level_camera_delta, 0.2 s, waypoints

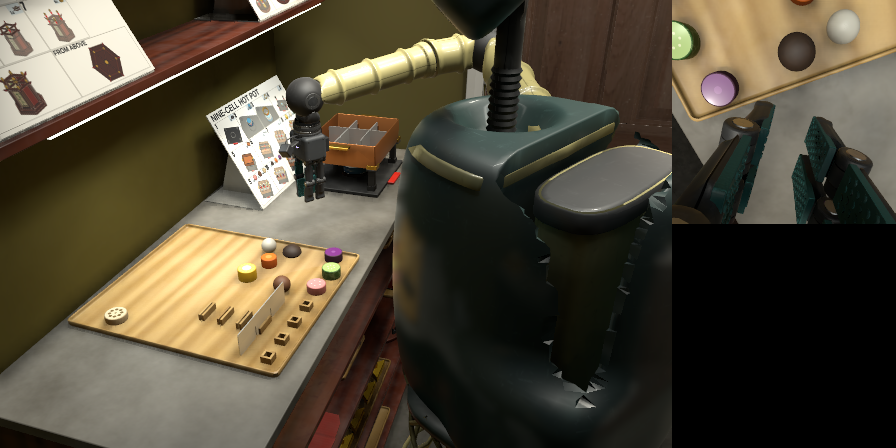R -81 666 1414, 0 100 0, -53 0 85, 26. Base. Camera 828, -1 47 88, 100 3 0

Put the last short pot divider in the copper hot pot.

R460510360499468500500 B500500500
